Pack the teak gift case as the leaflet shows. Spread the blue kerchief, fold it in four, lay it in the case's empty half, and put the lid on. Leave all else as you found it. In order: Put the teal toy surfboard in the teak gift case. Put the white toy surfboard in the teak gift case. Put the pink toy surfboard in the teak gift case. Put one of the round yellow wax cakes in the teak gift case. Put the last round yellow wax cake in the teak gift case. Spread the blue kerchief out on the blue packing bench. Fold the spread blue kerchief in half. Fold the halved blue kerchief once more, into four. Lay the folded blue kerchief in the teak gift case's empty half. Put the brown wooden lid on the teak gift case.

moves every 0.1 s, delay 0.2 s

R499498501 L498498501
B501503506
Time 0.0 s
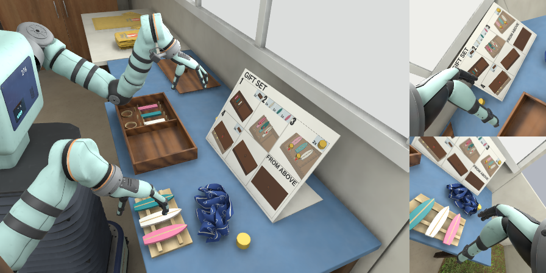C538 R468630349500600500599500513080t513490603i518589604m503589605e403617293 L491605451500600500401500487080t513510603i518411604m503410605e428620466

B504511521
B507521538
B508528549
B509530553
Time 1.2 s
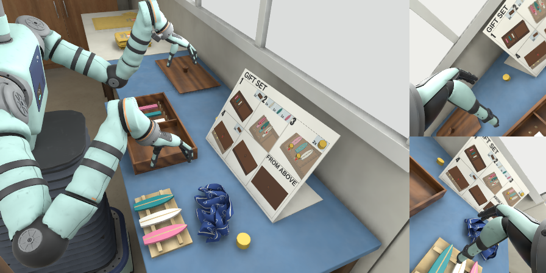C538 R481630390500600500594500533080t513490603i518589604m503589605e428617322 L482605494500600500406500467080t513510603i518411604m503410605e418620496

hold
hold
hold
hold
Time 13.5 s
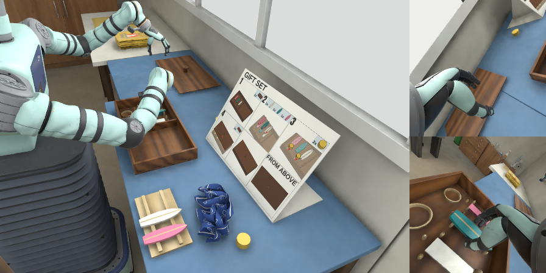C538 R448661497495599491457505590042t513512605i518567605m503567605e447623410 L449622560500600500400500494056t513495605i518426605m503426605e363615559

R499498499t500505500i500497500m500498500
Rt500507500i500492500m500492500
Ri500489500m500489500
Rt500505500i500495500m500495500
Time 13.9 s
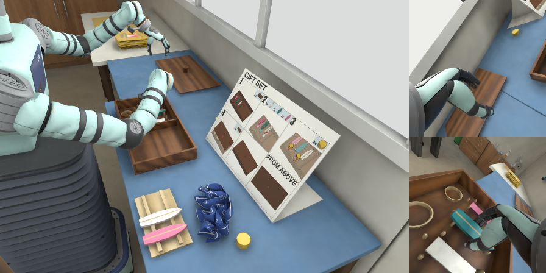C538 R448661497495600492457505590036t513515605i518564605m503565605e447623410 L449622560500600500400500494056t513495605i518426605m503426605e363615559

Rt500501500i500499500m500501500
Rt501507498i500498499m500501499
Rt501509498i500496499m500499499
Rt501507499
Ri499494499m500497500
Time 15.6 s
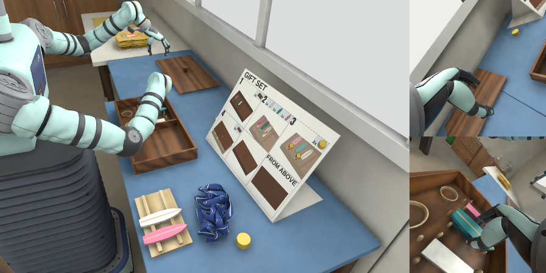C538 R449661498497600504461495592030t513517604i517560605m503560605e446628405 L449622560500600500400500494056t513495605i518426605m503426605e363615559

Rt500499500i500501500m500501500
Rt500498500i500501500m500502500
Rt500498500i500502500m500502500
Rt500498500i500502500m500503500
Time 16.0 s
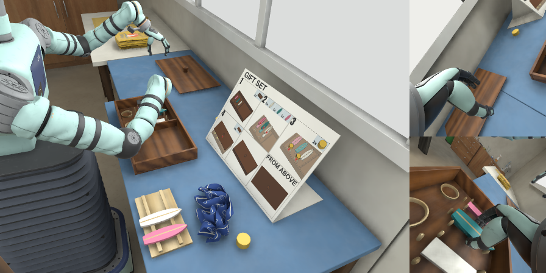C538 R449662498497600504461495592032t512516605i517561605m503561605e445628405 L449622560500600500400500494056t513495605i518426605m503426605e363615559

Rt500497500i500503500m500503500
Rt500498500i500503500m500503500
hold
hold
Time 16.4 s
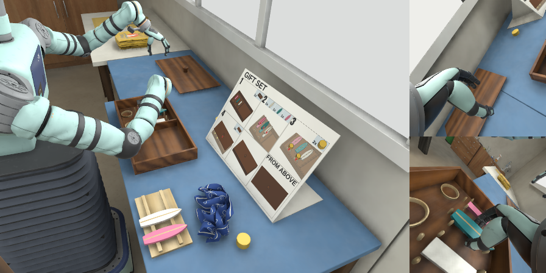C538 R449662498497600504461495592039t512513605i517565605m503565605e445628405 L449622560500600500400500494056t513495605i518426605m503426605e363615559

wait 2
R499487499
R499475499
R499467497
R500463494e515482497
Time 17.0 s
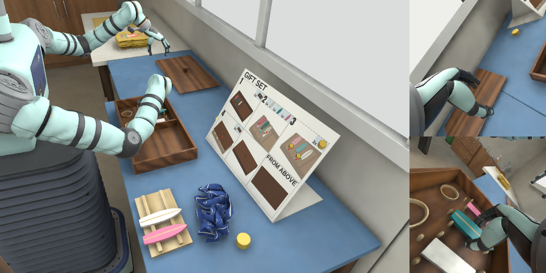C538 R448657498497600504461495592039t512513605i517565605m503566605e447626406 L449622560500600500400500494056t513495605i518426605m503426605e363615559

R502464486e516483490
R504470475
R506481462
R508492453500499500500
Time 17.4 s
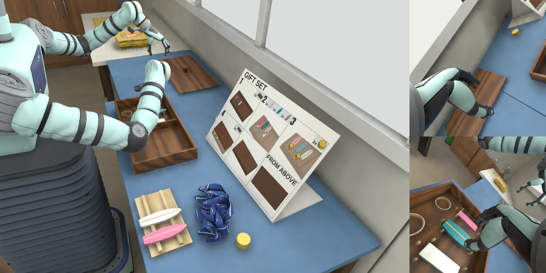C538 R449644494497600504461495592039t512513605i517565605m503566605e454620400 L449622560500600499400500494056t513495605i518426605m503426605e363615559

R509497449
R509499448499500500500
R509499448
R509499448e496500455
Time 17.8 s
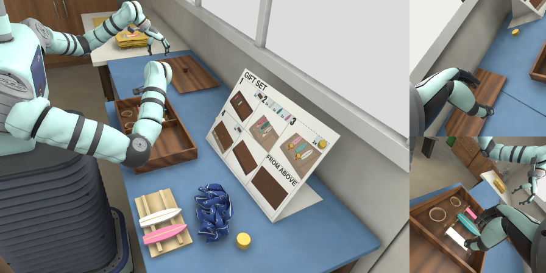C538 R453641474498600505461495592039t512513605i517565605m503566605e457621380 L449622560500600500400500494056t513495605i518426605m503426605e363615559

R509500448498499500500e493500456
R509500448e491496456
R509499448e488494456
R509499448
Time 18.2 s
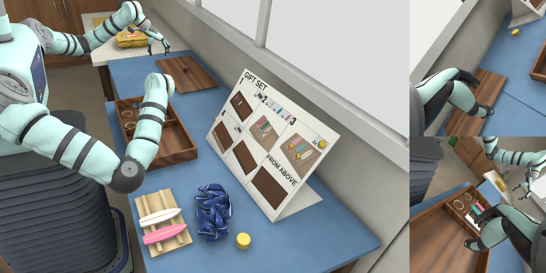C538 R458641452499600503461496592039t512513605i517565605m503566605e454620360 L449622560500600499400500494056t513495605i518426605m503426605e363615559

R509500448
R508500448499500500500
R509500448
R509499448499499500500e480488466
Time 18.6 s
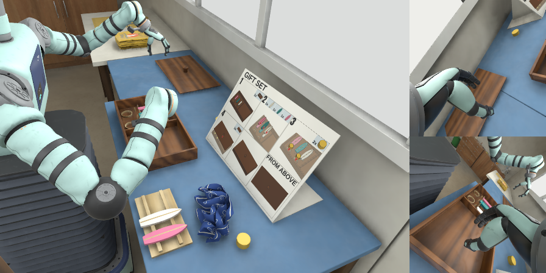C538 R462641426499600503461497592039t512513605i517565605m503566605e447616340 L449622560500600500400500494056t513495605i518426605m503426605e363615558

R509499448498499500500e479488469
R509499448
R509500449
R509500448499500499500
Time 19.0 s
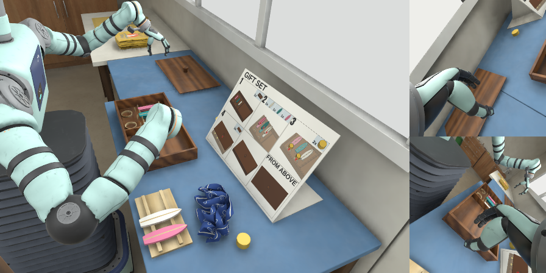C538 R466640407499600502460498592039t512513605i517565605m503566605e437610325 L449622560500600500400500494056t513495605i518426605m503426605e363615559

R508502448
R508506450e481491485
R508513454e483499490
R507520460
